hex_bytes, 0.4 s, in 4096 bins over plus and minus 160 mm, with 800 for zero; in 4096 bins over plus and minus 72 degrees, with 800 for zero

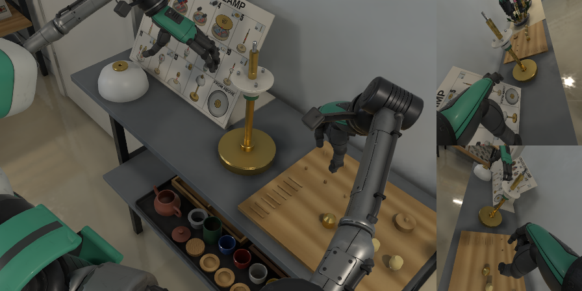R 201 584 569, 0 100 -1, -21 1 98, 31, tips 15 14 124, 15 76 125, 6 43 74, -10 40 66, -21 39 59. L -86 617 882, -3 100 -1, -96 -3 29, 96, tips 15 36 106, 21 -130 107, 4 -130 108, -12 -130 105, -30 -123 86. Base. Camera 770, 1 71 71, 100 -1 0

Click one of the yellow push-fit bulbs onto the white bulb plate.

69E680B127FF805816C4F8018337F88057C27F880D7FE7FF7FA7FF7F47FC7F37FE800800800800800800000800800800800800800800800800800800800800800800800800800
